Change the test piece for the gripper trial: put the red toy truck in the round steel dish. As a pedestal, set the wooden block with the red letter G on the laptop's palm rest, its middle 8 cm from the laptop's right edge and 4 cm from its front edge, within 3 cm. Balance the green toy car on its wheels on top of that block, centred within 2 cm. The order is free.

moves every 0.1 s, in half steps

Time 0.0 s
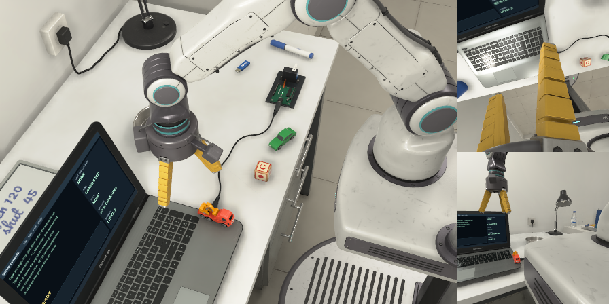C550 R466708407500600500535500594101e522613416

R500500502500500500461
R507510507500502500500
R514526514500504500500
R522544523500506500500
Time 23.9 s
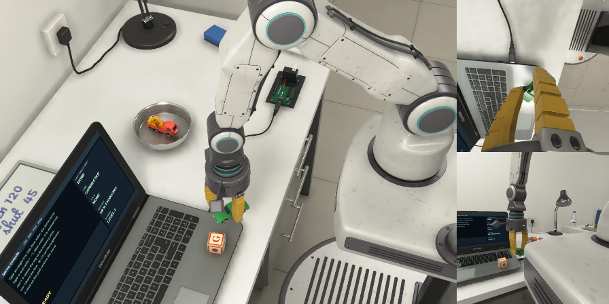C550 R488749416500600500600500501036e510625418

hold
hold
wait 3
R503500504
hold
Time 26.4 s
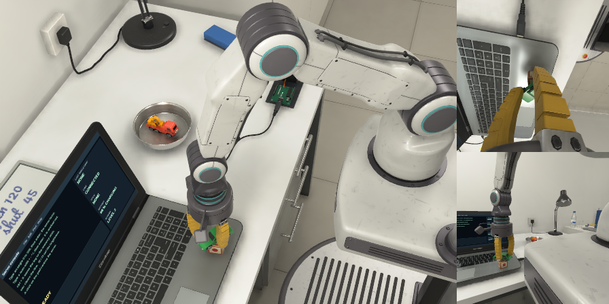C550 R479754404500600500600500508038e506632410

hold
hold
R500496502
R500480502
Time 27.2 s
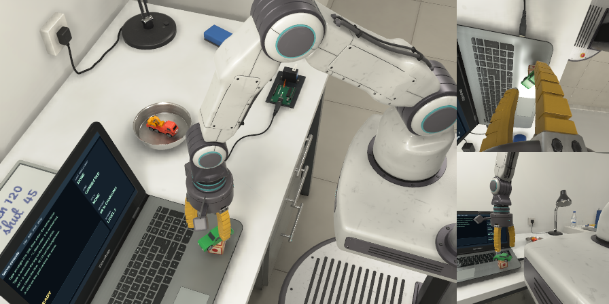C550 R479744404499600500600501508056e513623411

R521422505500500498540
R521436505500500500533
R517454504
R508478503
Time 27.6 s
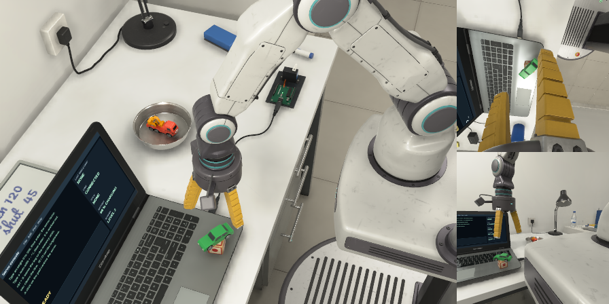C550 R484727405499600500600501508092e523613413

R502494502
hold
hold
hold
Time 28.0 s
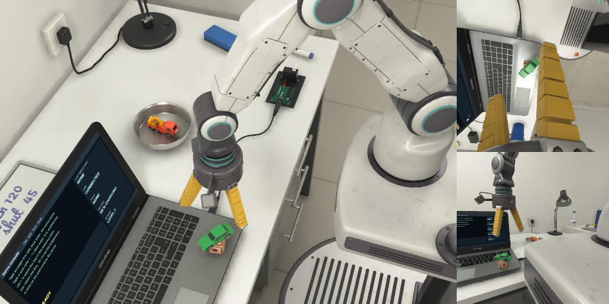C550 R484726405500600500600500508101e523612413

hold
hold
hold
hold
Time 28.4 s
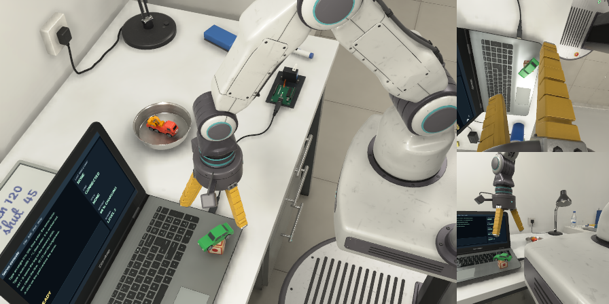C550 R484726405500600500600500508101e523612413

hold
hold
hold
hold
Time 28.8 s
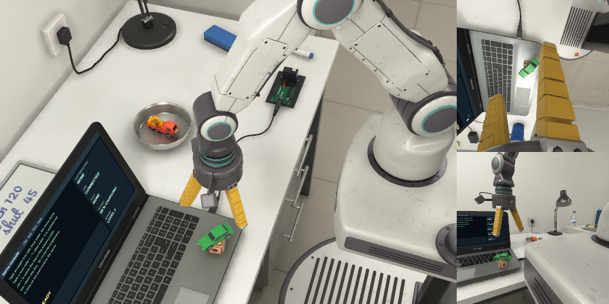C550 R484726405500600500600500508101e523612413

hold
hold
hold
hold
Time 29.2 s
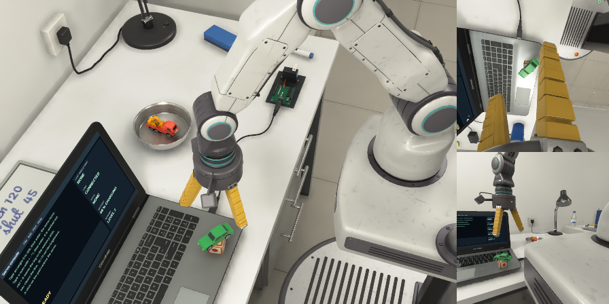C550 R484726405500600500600500508101e523612413

hold
hold
hold
hold
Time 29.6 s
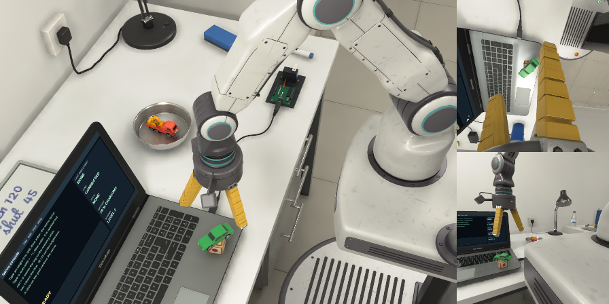C550 R484726405500600500600500508101e523612413

done
